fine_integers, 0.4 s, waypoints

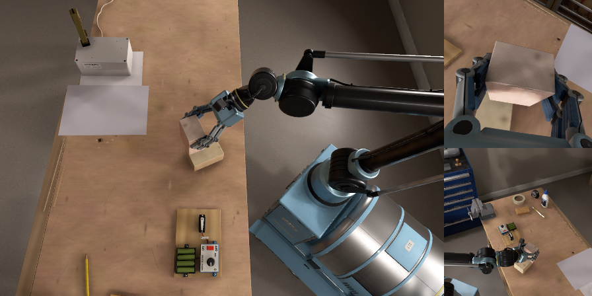R 694 385 158, 30 74 -61, 93 -37 0, 76. Camera 409 657 938, 22 -35 -91, -71 -70 9
69442,38492,15758,-20234,-13729,-10027,7616

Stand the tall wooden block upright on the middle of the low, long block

65785,36682,13578,-19920,-14004,-9784,6660
